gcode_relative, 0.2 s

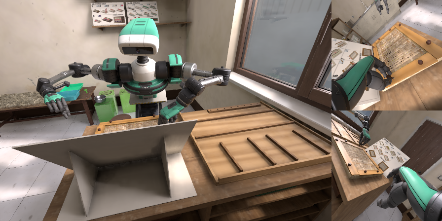R 425 -383 113, 35 33 -88, 64 60 48, 50, tips 15 2 124, 15 91 125, 6 44 74, -9 40 66, -21 40 59. L 542 109 72, 1 -4 -100, -10 99 -5, 5, tips 15 -36 124, 24 -56 125, 6 -57 125, -10 -43 56, -22 -42 51. Base. Camera 1098 70 476, -87 5 -49, 8 100 -4

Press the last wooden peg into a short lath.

T1 G91 G1 X0.0 Y0.0 Z0.0 A0.0 B0.0 C0.0 S50.1
T2 G91 G1 X0.0 Y0.0 Z0.0 A0.0 B0.0 C0.0 S0.0
